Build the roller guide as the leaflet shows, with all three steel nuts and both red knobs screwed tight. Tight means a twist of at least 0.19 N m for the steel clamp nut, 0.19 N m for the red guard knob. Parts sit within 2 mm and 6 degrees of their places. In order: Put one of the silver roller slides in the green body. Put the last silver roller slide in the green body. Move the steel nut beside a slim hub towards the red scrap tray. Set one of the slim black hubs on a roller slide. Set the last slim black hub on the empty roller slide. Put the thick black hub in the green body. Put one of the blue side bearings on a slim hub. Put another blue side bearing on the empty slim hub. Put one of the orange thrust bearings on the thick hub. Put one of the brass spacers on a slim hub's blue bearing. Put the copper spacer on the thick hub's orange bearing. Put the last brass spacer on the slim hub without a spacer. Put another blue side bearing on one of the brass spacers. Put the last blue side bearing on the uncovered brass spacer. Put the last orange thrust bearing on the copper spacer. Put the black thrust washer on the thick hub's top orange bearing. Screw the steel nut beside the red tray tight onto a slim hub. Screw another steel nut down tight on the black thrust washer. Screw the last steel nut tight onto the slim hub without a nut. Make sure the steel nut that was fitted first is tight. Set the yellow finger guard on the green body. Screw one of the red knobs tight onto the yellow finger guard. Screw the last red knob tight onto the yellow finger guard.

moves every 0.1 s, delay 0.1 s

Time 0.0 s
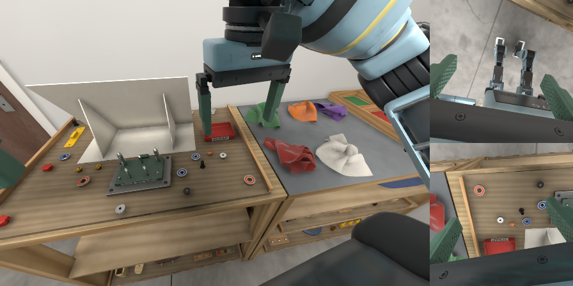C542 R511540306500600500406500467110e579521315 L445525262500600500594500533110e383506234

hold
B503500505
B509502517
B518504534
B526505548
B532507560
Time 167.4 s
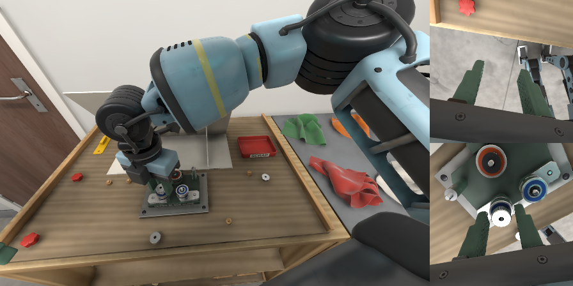C542 R467586302500600500600500492034e541511309 L412574264500600500600500501045e363539208

R500500500500442500500e503512506
R500500500500442500500
R500500500500443500500
R500500500500443500500
R500500500500442500500e501508503
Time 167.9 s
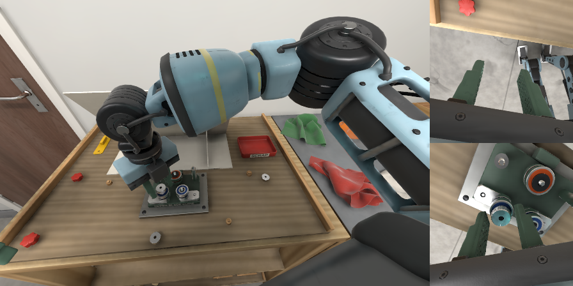C542 R467586302500600500553500585034e542518312 L412574264500600500600500501045e363539208

R500501500500443500500
R500500500500442500500
R500501500500443500500
R499500500500442500500
R499500500500443499500e500508502
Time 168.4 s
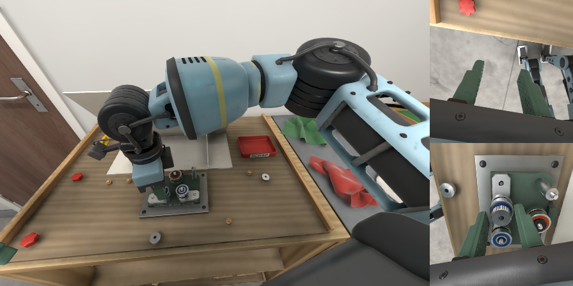C542 R467586302500600500449499586034e543524314 L412574264500600500600500501045e363539208

R500500500500443499500
R500501499499443500500
R500501500499442500500e501508502
R500500500500442500500
R500499500500442500500
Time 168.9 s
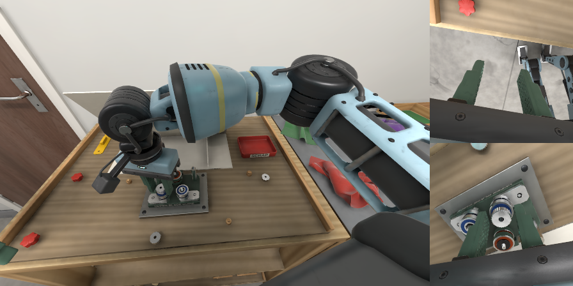C542 R467586302500600500400500496034e542528315 L412574264500600500600500501045e363539208

R500500499500442500500e500505501
R500501500500443500500
R500500500500442500500
R500500500500443500500
R500500500500456500500
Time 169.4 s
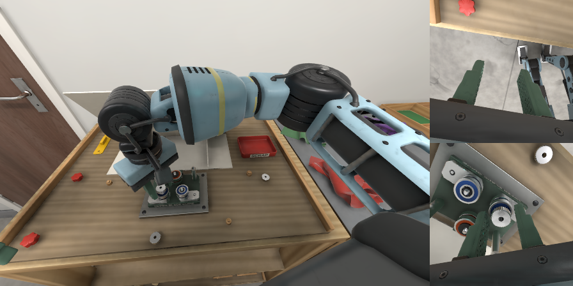C542 R467586301500600500458500409034e542532315 L412574264500600500600500501045e363539208

R500500500500478500500
hold
R500500500
hold
R500500500500500500466
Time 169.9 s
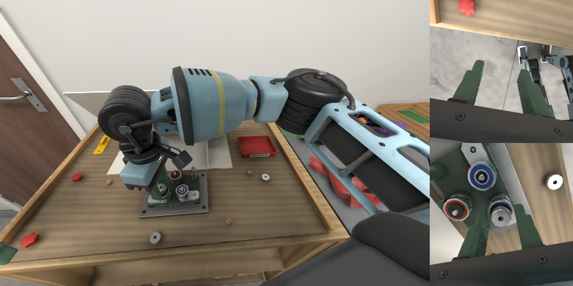C542 R467586301500600500487500401034e542533316 L412574264500600500600500501045e363539208

hold
hold
hold
R500500500500513500500e499494499
R500500500500536500500
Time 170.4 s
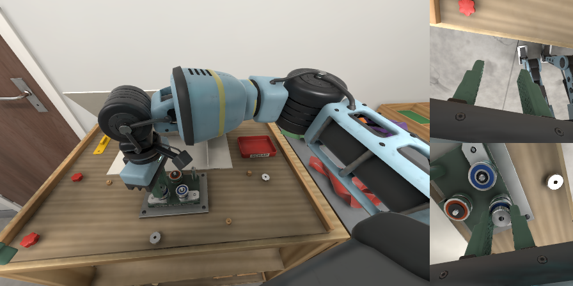C542 R467586301500600500480500402023e542532315 L412574264500600500600500501045e363539208

R500500500500553500500
R500500500500557500500
R500500500500558500500
R500500500500558500500e501491498
R500500500500558500500
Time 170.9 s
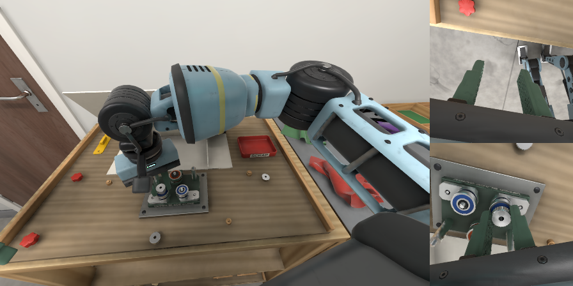C542 R467586302500600500405500468023e543529315 L412574264500600500600500501045e363539208

R500500500500558500500
R500500500500558500500
R500500500500557500500e499492498
R501500500500557500500
R501500500500557500500
